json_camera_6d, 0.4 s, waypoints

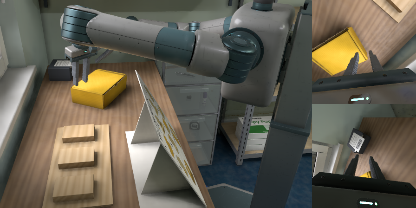R -317 -237 1586, -77 58 25, 57 47 67, 40. L -324 -100 1328, -17 79 58, -65 35 -67, 38. Base. Camera 1492, 3 -87 -50
{"right": {"position": [-0.317, -0.237, 1.586], "rotation": [-0.269, -0.664, 0.698, 0.573, 0.472, 0.670], "gripper": 0.040}, "left": {"position": [-0.324, -0.100, 1.328], "rotation": [0.739, 0.496, -0.456, -0.651, 0.350, -0.674], "gripper": 0.038}, "base": [0.000, 0.000, 0.000]}

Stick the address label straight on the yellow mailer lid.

{"right": {"position": [-0.365, -0.231, 1.607], "rotation": [-0.062, -0.504, 0.862, 0.616, 0.660, 0.430], "gripper": 0.039}, "left": {"position": [-0.348, -0.095, 1.313], "rotation": [0.883, 0.432, -0.185, -0.388, 0.448, -0.805], "gripper": 0.038}, "base": [0.000, 0.000, 0.000]}
